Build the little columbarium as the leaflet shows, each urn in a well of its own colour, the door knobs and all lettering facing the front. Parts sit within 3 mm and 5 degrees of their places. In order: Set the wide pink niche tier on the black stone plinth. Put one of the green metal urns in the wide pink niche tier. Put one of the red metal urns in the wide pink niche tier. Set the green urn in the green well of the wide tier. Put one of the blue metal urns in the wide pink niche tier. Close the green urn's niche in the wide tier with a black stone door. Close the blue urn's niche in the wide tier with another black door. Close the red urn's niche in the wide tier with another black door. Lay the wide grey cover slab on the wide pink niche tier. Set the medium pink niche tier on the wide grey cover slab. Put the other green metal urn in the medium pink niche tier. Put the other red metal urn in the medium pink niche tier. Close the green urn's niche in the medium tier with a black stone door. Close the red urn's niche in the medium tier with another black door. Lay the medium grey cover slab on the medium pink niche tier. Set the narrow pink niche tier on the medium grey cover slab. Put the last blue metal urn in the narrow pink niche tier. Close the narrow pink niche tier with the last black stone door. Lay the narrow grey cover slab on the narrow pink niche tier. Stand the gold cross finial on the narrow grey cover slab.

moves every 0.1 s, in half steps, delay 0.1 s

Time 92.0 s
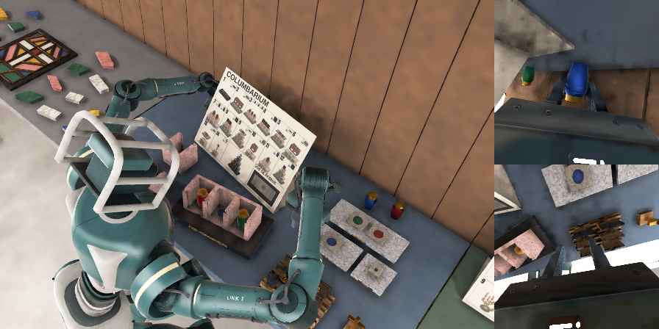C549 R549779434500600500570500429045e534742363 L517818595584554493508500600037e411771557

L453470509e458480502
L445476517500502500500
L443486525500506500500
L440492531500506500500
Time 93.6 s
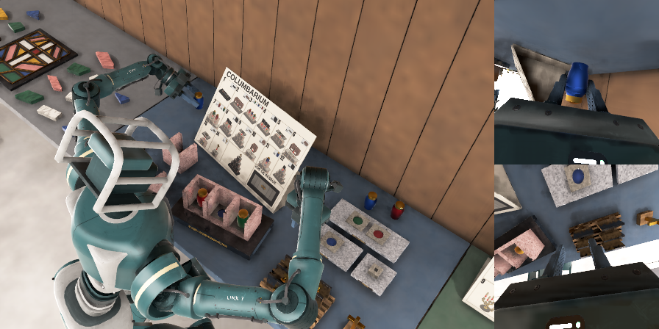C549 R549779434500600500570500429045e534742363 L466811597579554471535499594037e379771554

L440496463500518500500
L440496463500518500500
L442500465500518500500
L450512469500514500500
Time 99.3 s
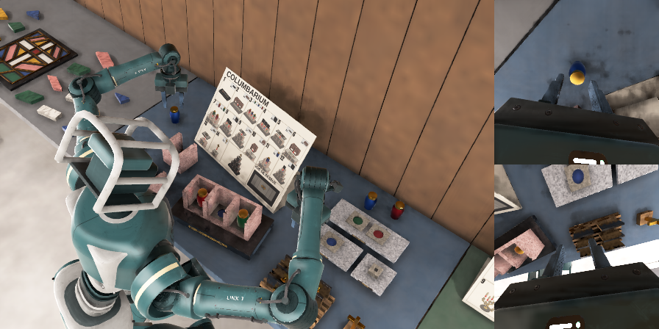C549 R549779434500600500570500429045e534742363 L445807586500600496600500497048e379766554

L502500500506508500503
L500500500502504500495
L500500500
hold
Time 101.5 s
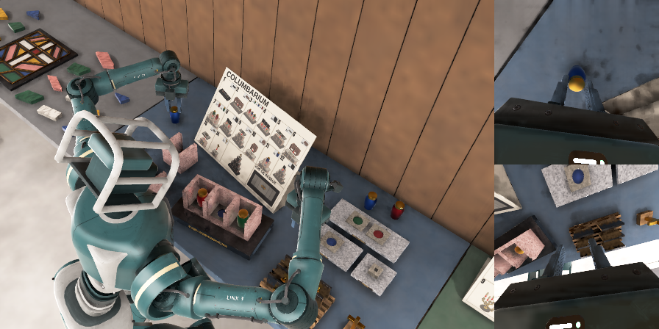C549 R549779434500600500570500429045e534742363 L445812586500600499600500491029e378767553

hold
hold
R498500498500504500500 L498490496500500500492
R496502494500508500500 L492478492
R495504490500514500500 L483460483
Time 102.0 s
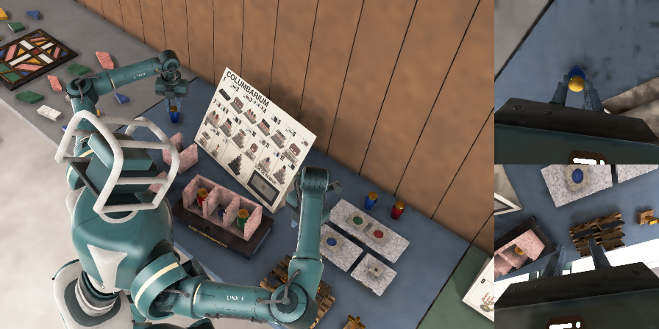C549 R548779434500600500569500427045e534742363 L444811585500600499600500491028e377767553

R491506485500522500503 L477444475
R489506483500526500500 L476436467
R489506483500526500496 L478438457500502500500
R489506483500526500500 L483444449500508500500
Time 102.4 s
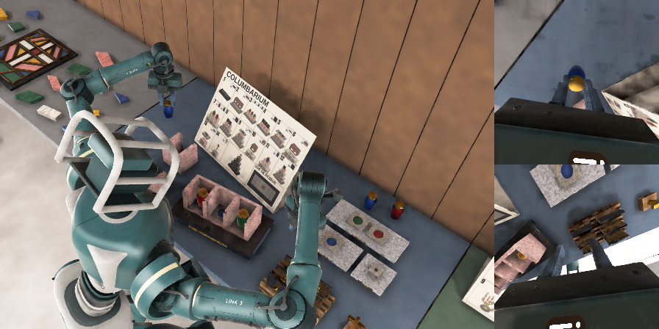C549 R546780431500600500556500417047e534743360 L440798579501600500600499491028e374766552

R489506481500526500496 L489450439500510502500
R489506481500528500500 L494456432500512502500
R489506481500528500500 L494462428500514500500
R489506483500526500500 L496466426498514500500e490484493
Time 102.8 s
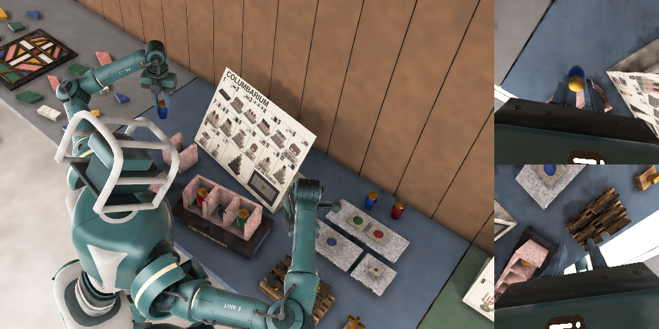C549 R544781427500600500538500407039e532744356 L437788566500600501598500483028e371766551

R489506481500526500497 L496468424498514500500e490472491
R489506481500526500500 L504470424500514500500
R489508483500526500500 L512474425500512502500
R489508483500526500500e489500481 L522478423498512502500
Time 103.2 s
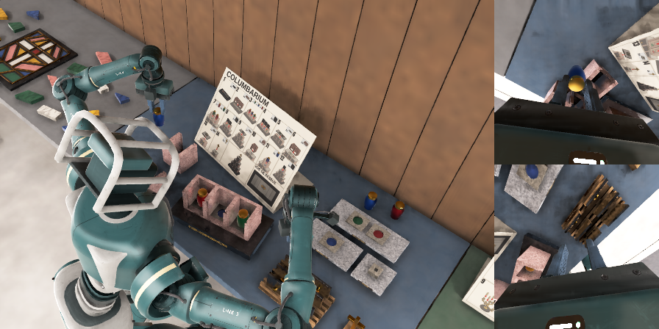C549 R541783423500600500518500402036e531746351 L437781549500600501596500473028e370761550

R489506481500528500497 L528482425498510500500e526458501
R487504481500528500507 L534484426500510500500
R487504483500526502500 L542486428500508500500
R489506483500526502500 L548496435498506500500
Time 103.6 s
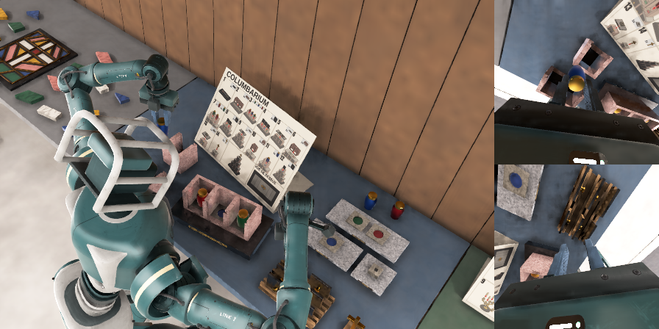C549 R539784419500600500497500400033e529746347 L444777533500600501594501465028e376753550

R491508483500526500496 L551502439498506500500
R489508483500526500500 L553502439498506498500e554452493
R489510483500526500497 L555502439498506498500
R491510483500526500500 L555500439
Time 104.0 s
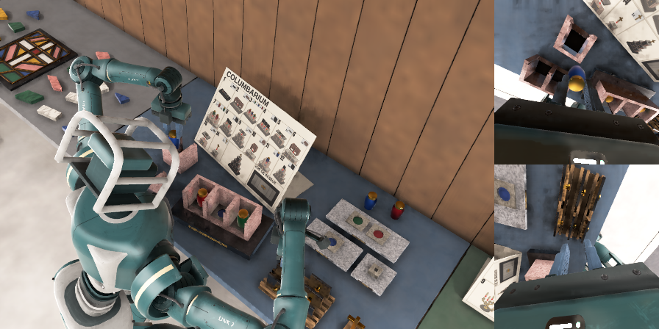C549 R536786416500600500477500403028e527748344 L455778519500600501592500461028e387742550

R491512483500528500500 L558500437500504500500
R491516485500528500500 L555500439500506500500e569456480
R493520488500526500496 L555500439498506500500
R495526490500526500500 L555498441498506498500
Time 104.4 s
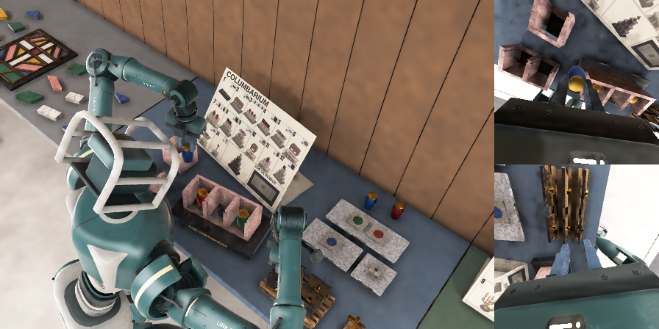C549 R534789412500600500458500409024e526751340 L467778506499600501591501458028e402733546

R496532492500528500500 L553498441500506498500e568468470
R498536496500526500500 L551500441500504500500
R500538500500522500500 L551500439500504500500
R500530502500516500500 L554502437498506498500e566480460
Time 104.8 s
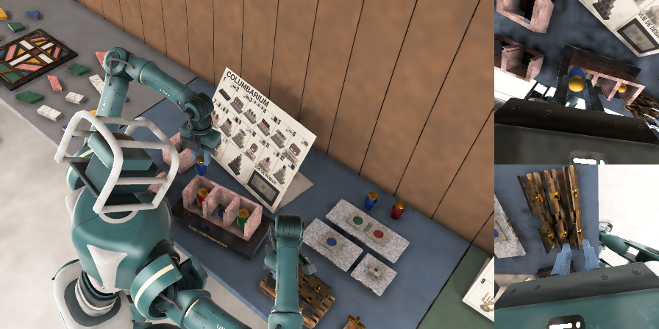C549 R534796411500600500440500420024e525754338 L478778493499600501589501454028e418726540

R500518500500510500503 L553504439498506498500
R500510500500506500500 L551504443500504500500
R502504500500502500496 L547502450500504500500
L534500464
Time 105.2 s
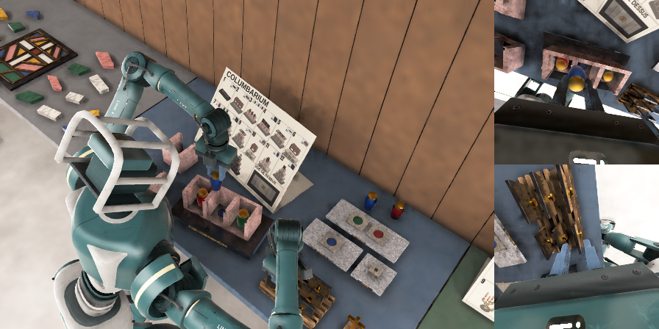C549 R534800411500600500435500424026e525756337 L490778479499600501587501451028e433722531

L519500477500502498500e519494479
L507506488
L502514496
L500528500
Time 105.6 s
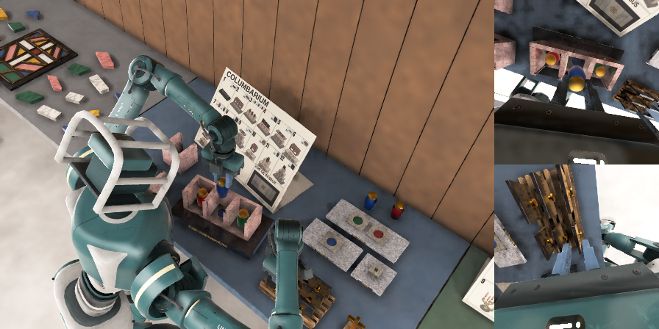C549 R534800411500600500435500424023e525756337 L494779475500600501586500450028e438722526

L500538500
L500544500
L502546500
L500546500e510510503
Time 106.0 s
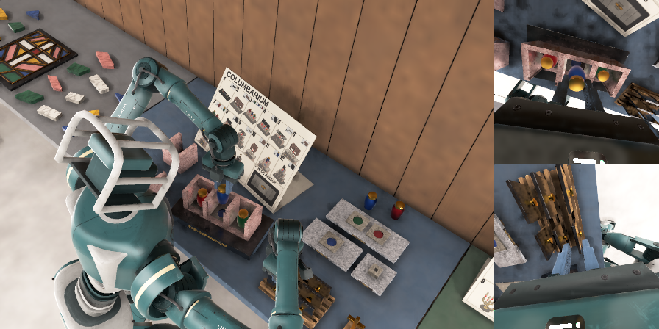C549 R534800411500600500435500424023e525756337 L494788475500600501587500450028e440724527

L498546500
L496544500
L498540502
L498530500
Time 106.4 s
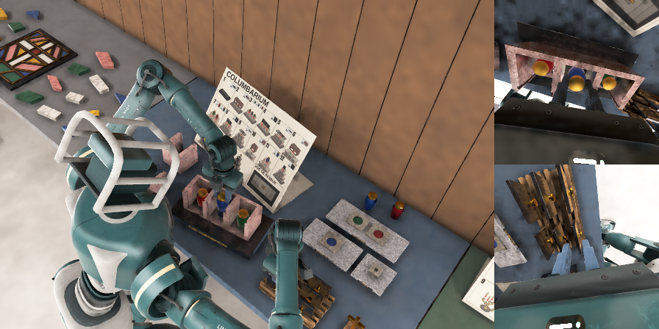C549 R534800411500600500435500424023e525756337 L493798475500600501587500450028e443727528

L498520500
L500510500
hold
hold
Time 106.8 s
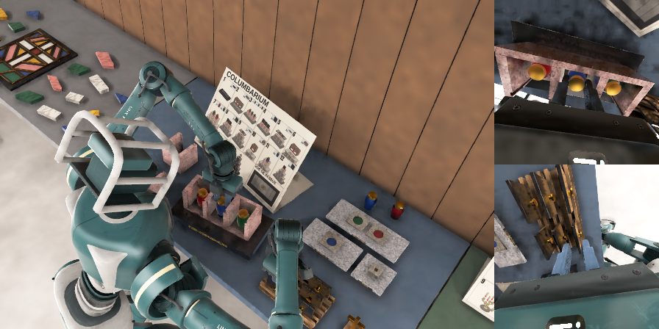C549 R534800411500600500435500424023e525756337 L493802475500600500586500450028e444729529

L500498500
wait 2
L502500500
hold
L500502500
L500504500
hold
L502502500
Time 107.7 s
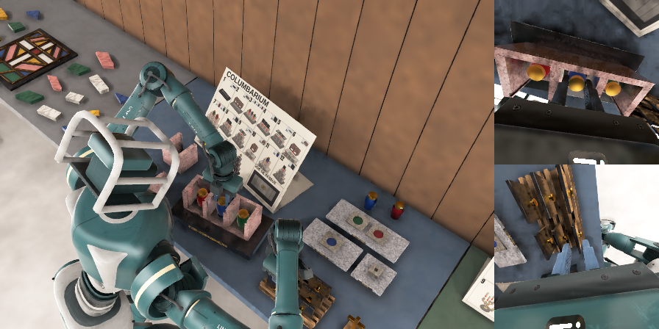C549 R534800411500600500435500424023e525756337 L493802475500600501587500450028e444729529

L500502500
L500504500
hold
L500502500
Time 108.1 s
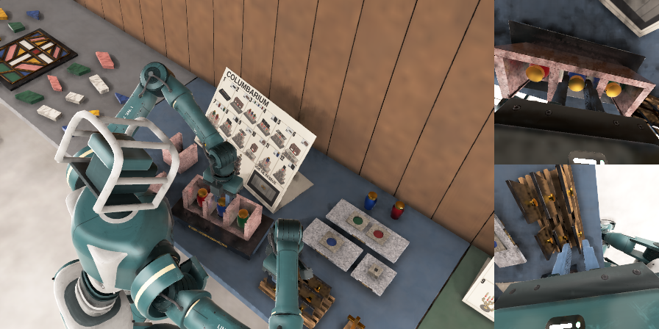C549 R534800411500600500435500424023e525756337 L494803475500600501587500450028e445729529

L500504500
hold
L500498500
L500496500
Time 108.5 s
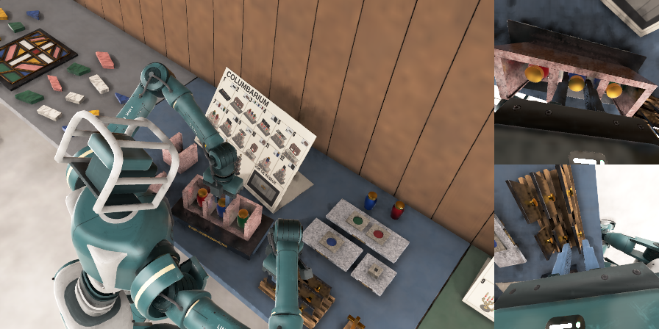C549 R534800411500600500435500424023e525756337 L494804475500600500586500450028e445730529

hold
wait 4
L500498500
L498496500
hold
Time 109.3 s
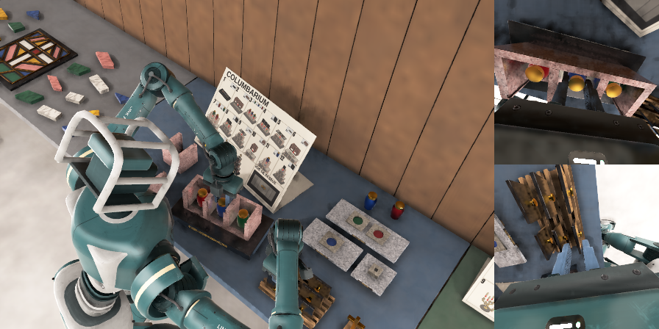C549 R534800411500600500435500424023e525756337 L494803475500600501587500450028e445730529

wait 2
L500502500
L500504500
L500504498
L500504498
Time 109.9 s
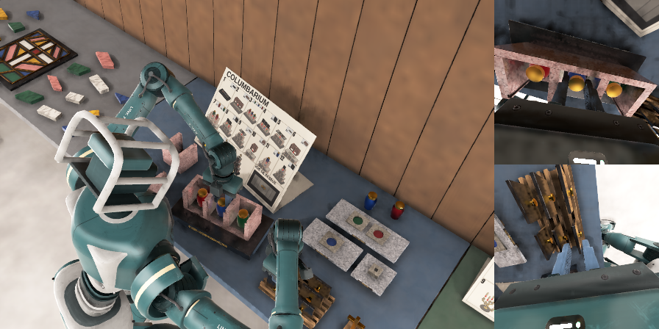C549 R534800411500600500435500424023e525756337 L493804475500600501587500450028e445730529

L500504500
L500504500
L502502500
L500500500
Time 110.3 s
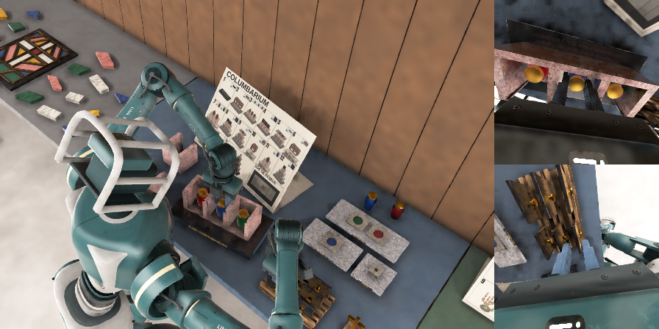C549 R534800411500600500435500424023e525756337 L493804475500600501586500450028e445730529

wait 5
R500504500 L502500500500500500514
R500510500 L502498500500500500503
R498518500 L500490500
R498524500500500500503 L500474500
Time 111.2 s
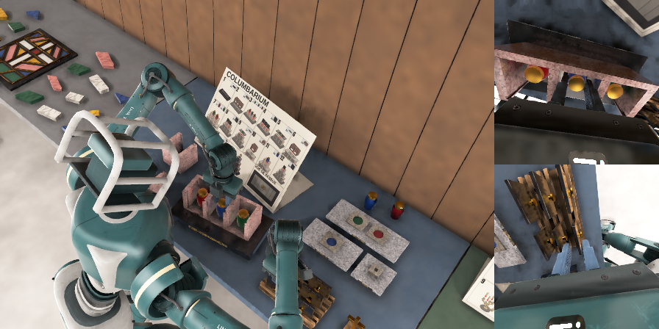C549 R534801411500600500435500424023e525756337 L493804475500600501586500450030e445730529

R500528498 L500450500
R500530498500500500496 L498434502
R500528500 L487430509500494500500
R500526500 L475436521500488500500
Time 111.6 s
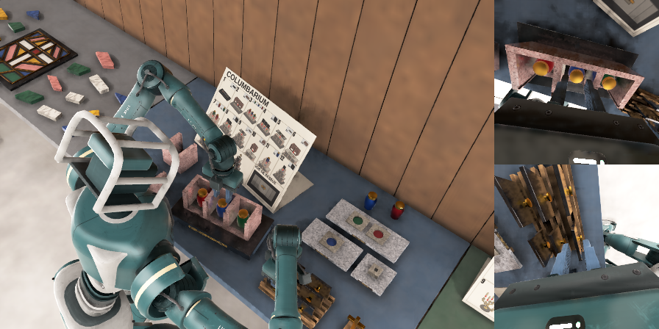C549 R534807411500600500435500424021e526759337 L493795475500600500587500450031e442727529

R498520502 L460454534500478500500e443480519
R498512500 L448472543500470502500
R500504500 L441482549500468502500
R500502500500500500480 L439484551500468500500e422498532
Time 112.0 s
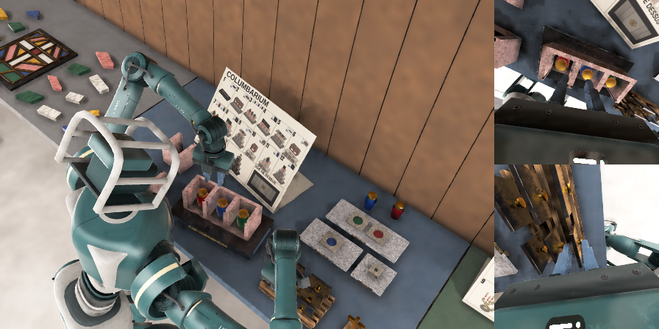C549 R534811411500600500435500424020e526760336 L485784482500600500593500464031e430723533

L437486549500468500500
R500500500 L437486549500468502500
L437486551500468502500e419514524
L435484551500468500500
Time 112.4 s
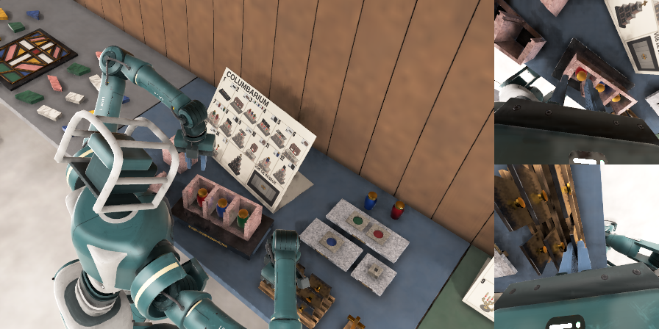C549 R534811411500600500435500424006e526760336 L471781493500600500599500488031e413725540

L437484549500468500500
L439486547500470502500
L439486547500470502500e425532512
L439486547500468502500
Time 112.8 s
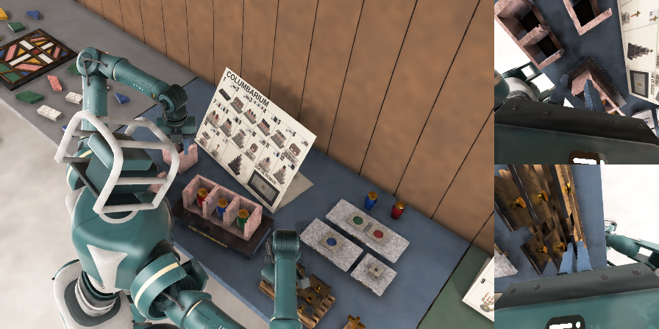C549 R534811411500600500435500424005e526760336 L457778504501600499599499512031e395731545

L441486547502468502500
L447486545502472502500
L462488534500480500500
L477492521500488500500
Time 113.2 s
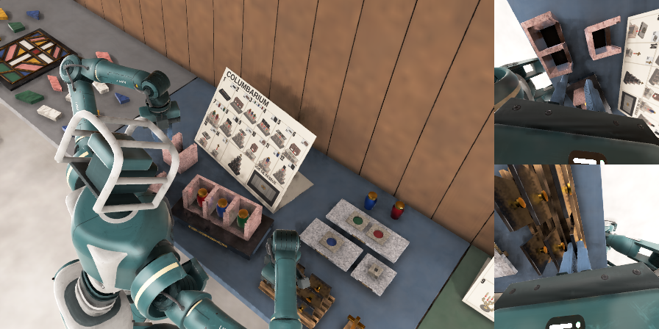C549 R534811411500600500435500424005e526760336 L445775514500600499594500534031e380740547

L489496509502494502500
hold
hold
R500490500 L498500502500496500500
